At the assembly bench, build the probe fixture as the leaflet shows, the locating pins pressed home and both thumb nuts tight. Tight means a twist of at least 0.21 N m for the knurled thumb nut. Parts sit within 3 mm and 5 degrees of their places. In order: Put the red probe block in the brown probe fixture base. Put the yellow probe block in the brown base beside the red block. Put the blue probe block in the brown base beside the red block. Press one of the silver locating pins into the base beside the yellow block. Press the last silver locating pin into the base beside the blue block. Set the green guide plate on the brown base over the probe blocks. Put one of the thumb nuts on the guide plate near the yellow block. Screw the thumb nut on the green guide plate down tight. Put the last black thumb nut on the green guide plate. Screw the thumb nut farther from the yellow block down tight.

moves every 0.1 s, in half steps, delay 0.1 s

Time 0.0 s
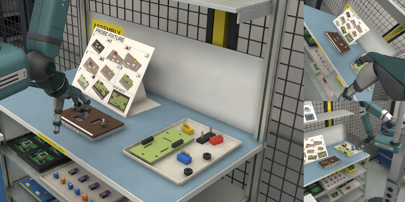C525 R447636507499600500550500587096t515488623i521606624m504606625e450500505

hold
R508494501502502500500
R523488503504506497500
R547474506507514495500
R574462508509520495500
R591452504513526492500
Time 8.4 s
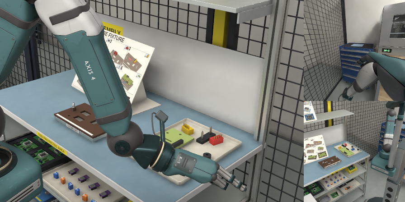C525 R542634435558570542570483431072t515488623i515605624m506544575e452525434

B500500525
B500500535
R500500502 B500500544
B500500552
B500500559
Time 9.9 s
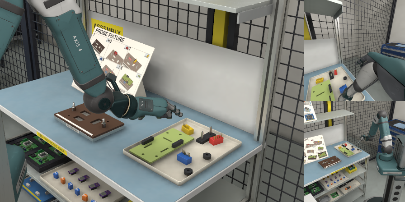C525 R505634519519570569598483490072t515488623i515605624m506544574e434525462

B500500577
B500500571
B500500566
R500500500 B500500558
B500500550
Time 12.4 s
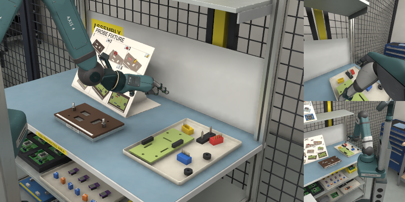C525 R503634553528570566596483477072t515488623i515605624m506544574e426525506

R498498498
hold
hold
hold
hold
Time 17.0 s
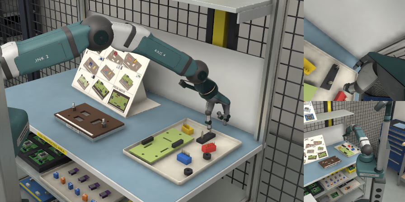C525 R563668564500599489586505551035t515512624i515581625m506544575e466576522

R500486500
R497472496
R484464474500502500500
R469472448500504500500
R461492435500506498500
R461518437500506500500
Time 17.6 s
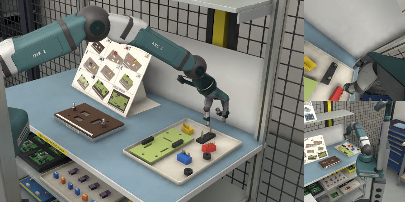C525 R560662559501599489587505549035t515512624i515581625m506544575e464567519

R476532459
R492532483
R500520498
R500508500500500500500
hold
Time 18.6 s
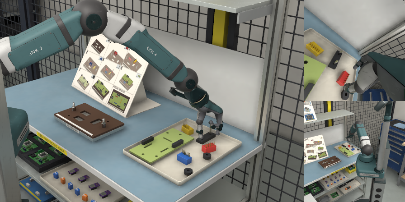C525 R554671550501599488588505547035t515512624i515581625m506544575e464564516

R500546500t500505500i500496500
R500532500t500501500i499500500
R500516500m500500501
Ri500501500
Rt500499500
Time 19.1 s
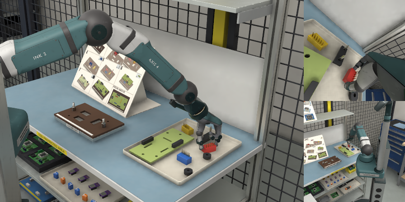C525 R555681550501599488588505547029t515517624i515577625m506544574e466571517

Rt500505500i501495500
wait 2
Rt500502500i500498500
Rt500506499i500494499m500500498
Rt501511498i501489498m500500497
R500498500t500512498i501489498m500500497
R500484500t500512498i501488498m500500497
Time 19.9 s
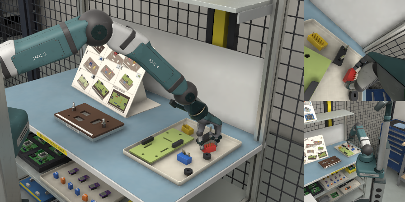C525 R555681550501599488588505547024t516520624i515574625m506544573e466571517

R500468500m500500497
R498450500t501512498m500500497
R492442503m500500497
R477442511500498502500
R457452522500494502500m500500497
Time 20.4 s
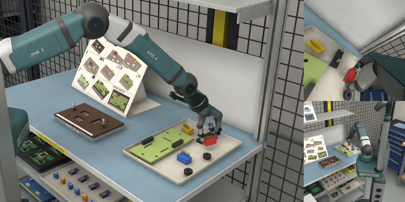C525 R554670551501599489588505547024t515520624i515574625m506544568e462562516

R430470534500490500500
R411488545500486500500m500500497
R402498550498484502500
R400500550498484502500
R400500550500484502500m500501499
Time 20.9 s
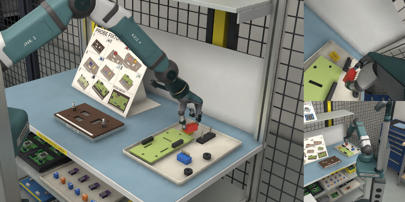C525 R534665561502599488583505556024t515520624i515574625m506544564e452550521

R398500550500484500500
R398502552500482500500
R398502552500482502500
R400500552500482502500
R402502550500482502500
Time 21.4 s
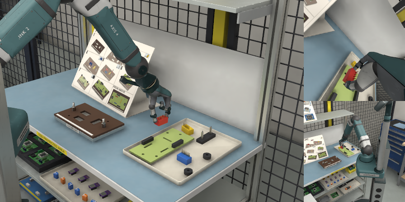C525 R508665573504599489573505568024t515520624i515574625m506545563e441542526

R417512544500484502500
R438524535500486500500
R461536524
R478544513500496502500
R489548506
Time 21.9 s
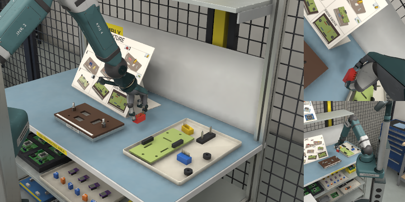C525 R492671582505599489565505576024t515520624i515574625m506545563e438544532

R496548503
R498542500
R500534500
R500520500
hold
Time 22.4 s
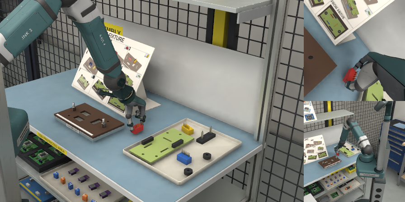C525 R491682582504599489564506576024t515520624i515574625m506545563e442550536

hold
R502504498t501511498i501490498
R504508497500500498500t501509499i501492499
R504506497497494496500t501507499i501493499
R502506498495486493500t500506499i500495500
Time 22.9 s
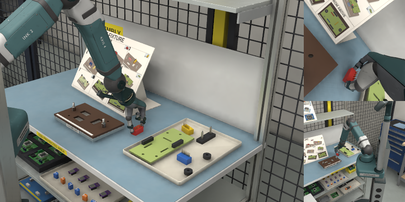C525 R492682582505599490564505576025t516520624i515574625m506545563e442550536

R498506500492478487500i500496500m500500501
R498506500490472483500t498505499m500500502
R498506500487468482500m500499503
R496506501489468479500
R494504501489468479500t500504500i501496500m500500502
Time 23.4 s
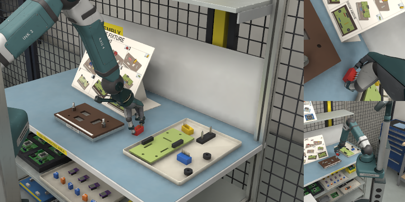C525 R492683582519597485549504587025t515519624i515574625m506544565e442551537

R492504501491468477500m500500502
R492504501490470475500
R494506501492470475500
R494506501494472473500m500500501
R494506499494472471500
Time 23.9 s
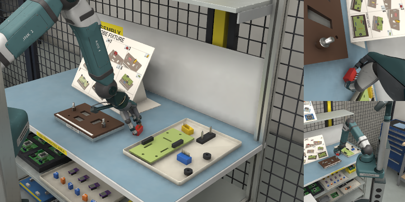C525 R492683582543589485524505597025t515519625i515575626m506544568e441552538

R494506499496474470500
R494506499496476470500i500496499
R496504499496482474500
R496504499497486480500t500503499i500497499
Rt500501500i500499500
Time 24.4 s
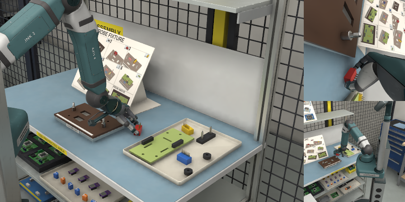C525 R491684582567574494503505600025t515519625i515575625m506544569e442556541

Rt500499500i500501500
Rt500497500i500503500
Rt501495500i501505500
Rt500495500i500505500m500500503
Rt500497500i500503500m500500504
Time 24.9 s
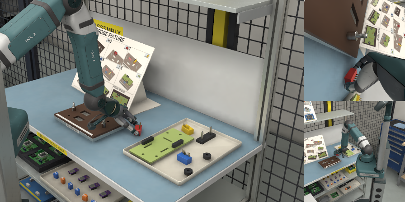C525 R491684582569572495502506600031t515515625i515579625m506544569e442556542

Ri500501500m500500504
Rt500497500i500502500m500500503
R502498500501506506500
R502496500502510514500t500498500
R502492502503516524500
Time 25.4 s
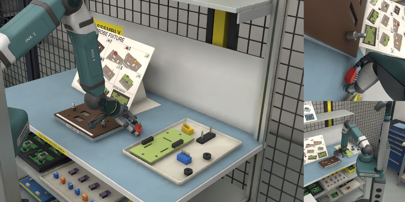C525 R491684582567574494504505600037t515511625i515582625m506544574e442556541

R500492502504522528500
R502492502504524530500
R504494501504526530500
R504494501506528527500
R504494501508528525500
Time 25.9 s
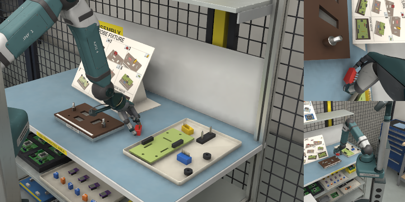C525 R491683582545588486522504597037t515511625i515583625m506544574e441552539

R504496501508528525500
R504498501507530523500
R504500499509530523500
R504500499511530521500
R504498499511532519500
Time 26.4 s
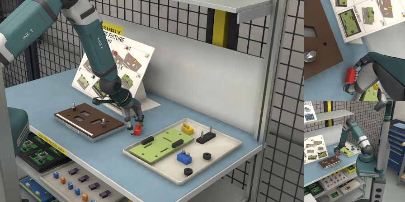C525 R491682582521597485546504589037t515511625i515583625m506544574e441550537

R504500497513532518500
R506500497512532516500
R506500497512532516500
R504498497514532516500
R502498498514532514500
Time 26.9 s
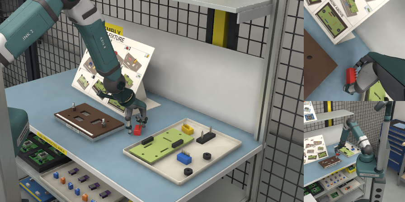C525 R492682582502600493569504572037t515511625i515583625m506544574e443550536

R502500498516532514500
R503500495516532512500
R503500495518532512500
R503500495518532512500
R501502494520532511500
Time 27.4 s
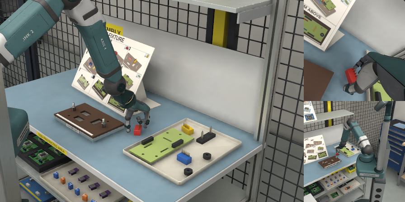C525 R492682582491599509586504550037t515511625i515583625m506544574e443550535

R501502494519532509500
R499502494521530507500
R499502496523530507500
R499502496523530507500
R501500494525528507500
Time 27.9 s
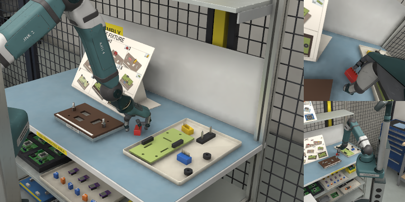C525 R492682582488594531597504525037t515511625i515583625m506544574e445551534

R499502494525528505500
R499502494527526504500
R497504494529526502500
R497504494531524502500
R497504494530524500500
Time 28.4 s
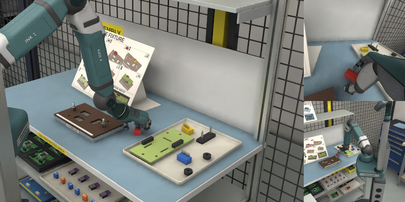C525 R492682581496582557600504500037t515511625i515583625m506544574e447555535

R499504494530522500500
R497504496528518500500
R498504498522512499500
R500502498512506498500
R500500498
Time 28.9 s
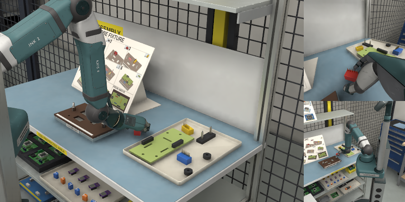C525 R492683581505569572599505488037t515511625i515583625m506544574e450560537

hold
hold
R502502502t500506500i500494500
R505502503t500505500i500495500
Rt500505500i500495500
Rt500504500i500495500
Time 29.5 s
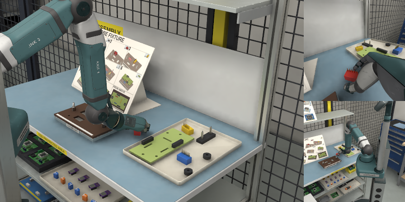C525 R492683581506569572599505488032t515515625i515578625m506544574e450561537

Rt500504500i500495500
Rt500504500i500495500
Rt500504500i500495500
Rt500504500i500495500
Rt500505500i500495500
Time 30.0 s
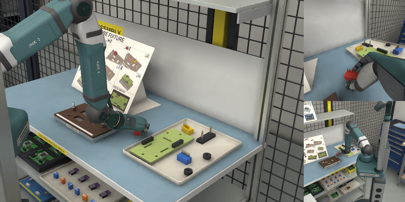C525 R492683581506569572599505488023t515520625i515572625m506544574e450561537

Rt500505500i500495500
Rt500505500i500494500
Rt500505500i500494500
Rt500505500i501494500
Rt500501500i500498500
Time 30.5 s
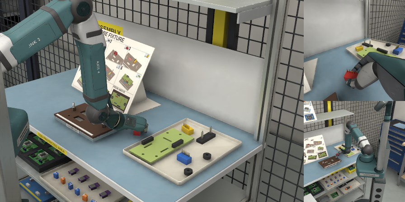C525 R492683581506569572599505488012t515527625i515564626m506544574e450560537

Rt500504499i500496499m500500499
Rm500500497
R500502500t500506499i501494499
Rm500500497
R500502502496498501500
R500502502488494502500
R501500504480488503500
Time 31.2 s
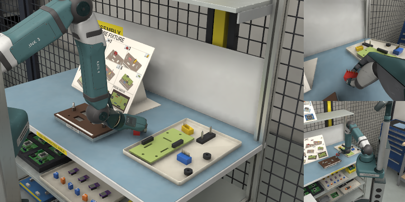C525 R492683582504571570599505489011t516528625i516563626m506544570e450560537

R503498504474484502500
R503498506472480500500
R503498506472478500500
R501498506472478500500
R501498504474476500500
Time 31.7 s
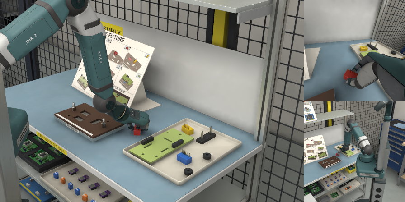C525 R492683582494586551600505505011t516528625i516563626m506544570e447554535

R501498504475476497500
R501500506475474495500
R501500506477474495500
R501500506477474495500
R501500506479472495500
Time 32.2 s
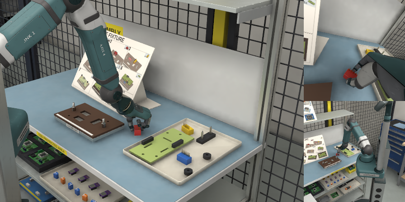C525 R492683582488594531597504524011t516528625i516563626m506544570e445552534

R499500506481472495500
R499500504485478494500
R499500504490484497500t499504499i500496499
R500500502494492499500t500501500i500498500
Rt500499500i500501500
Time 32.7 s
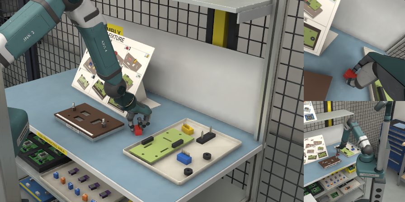C525 R492683582488598515591505541011t516527625i515563626m506544570e444551535

Rt500497500i500503500
Rt500495500i500505500
Rt500495499i500507499m500500502
Rt499499499i500504499
Rt499502499i500501499m500500502
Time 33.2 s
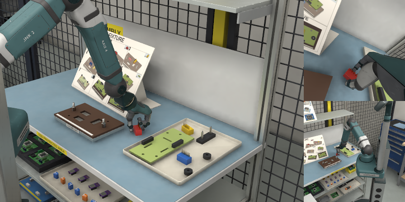C525 R493683582488598515591505541019t516522625i515569626m506544571e444551535

Rt499502500m500500502
R500496500m500500502
R500494500
Rm500500501
hold
hold
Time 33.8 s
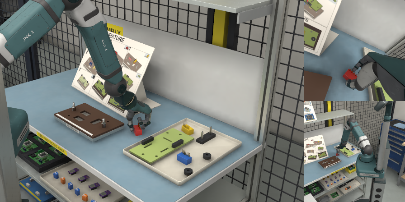C525 R493682582488598515591505541017t515524624i516569625m506544574e444551534

R498500500502504502500t500503500i500498500
R498500498506510503500t500504499i500497499m500500498
R497500496513518504500t500502500i500499500m500500501
R499500494515522506500t500503500i500498500m500500499
R499500494513518504500t500501500i499500500m500500501
R499502496508512503500t500502500i500498500m500500498
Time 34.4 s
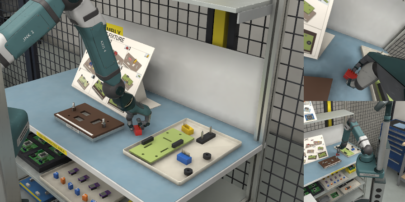C525 R492682582487596524595505532013t515527624i516568625m506543574e444551534

R500502498506508501500t500498500i499500500m500500501
hold
R500500500500500500500
Rt500505500i501496500
Rt500505500
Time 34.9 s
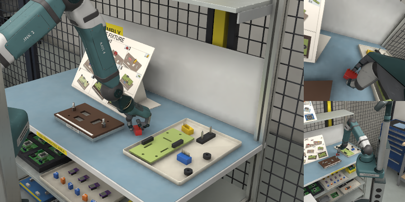C525 R492682582487595529596505526014t515526624i515567625m506543574e445551534

Rt499505500i500495500
Rt500502499i500498499
Ri500497499m500500498
Rt500503499m500500497
R500502500t500504499i500497499m500500497
R500502500498498500500m500500497
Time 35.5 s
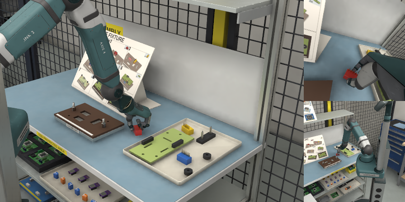C525 R492682582487595529596505526011t515529624i515565625m506544572e445551534

R500500500494492499500
R500500502490486497500
R500500502487482496500
R498500502489484495500
R498500502494488497500t500503500
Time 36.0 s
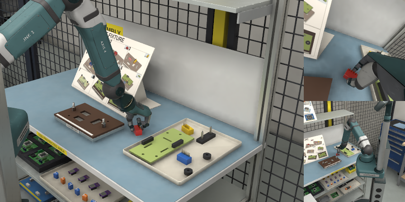C525 R492683582487597521594506534010t515529624i515565625m507544570e445551534

Rt500501500i500499500
Rt500499500i500501500
R500500500500500500500t500497500i500503500
Ri500502500
hold
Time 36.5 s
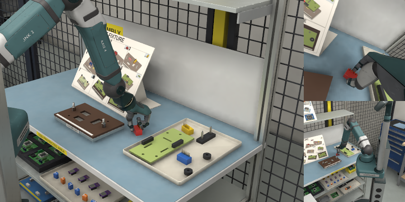C525 R492683582487598518592505538013t515527624i515567625m507544569e444551534

Rt500498500m500500502
R500498502i500501500
R500496502m500499503
R500496500m500500502
Rm500500502
Rm500501502
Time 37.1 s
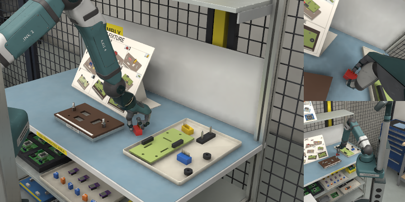C525 R492682582487598518592505538016t515525624i515569625m507543572e444551534

hold
hold
R500500500502502502500
R500500498502506502500
R500500498504506501500
R500498498504506501500
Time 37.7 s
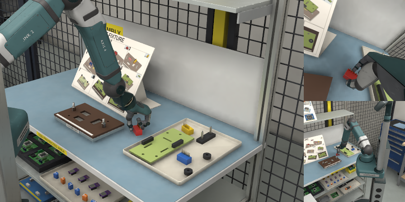C525 R492682582487597519593505536016t515525624i515569625m507544574e444550534

hold
hold
hold
Rt500505500i500496500
hold
Rt500505500i500496500
